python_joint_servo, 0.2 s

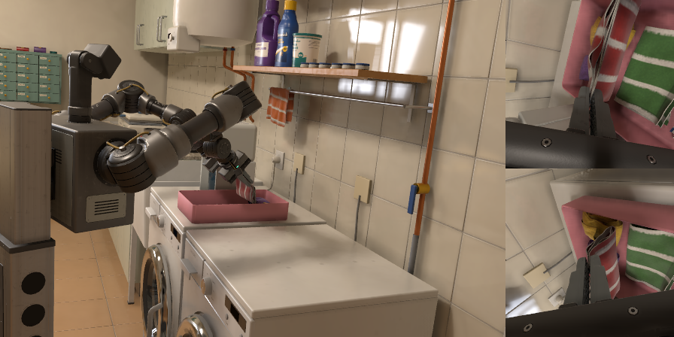R joints 120 7 -120 103 -63 -26 105, 660 -88 997, 77 -2 -64, -63 19 -76, 4. L joints 115 17 -119 93 -33 -14 -124, 701 35 997, 66 -39 -65, -63 19 -75, 4. Torso joints 637. Base. Camera -591 -1349 1375, 70 69 -18, 71 -70 8
right.servo_j([2.100, 0.128, -2.098, 1.794, -1.101, -0.455, 1.840])
right.gripper.move(0.004)
left.servo_j([2.001, 0.289, -2.080, 1.625, -0.575, -0.251, -2.159])
left.gripper.move(0.004)
torso.move(0.637)
base.move(0.000, 0.000, 0.000)

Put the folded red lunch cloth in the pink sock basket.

right.servo_j([2.075, 0.102, -2.119, 1.772, -1.112, -0.478, 1.883])
right.gripper.move(0.000)
left.servo_j([1.965, 0.285, -2.092, 1.590, -0.525, -0.248, -2.223])
left.gripper.move(0.000)
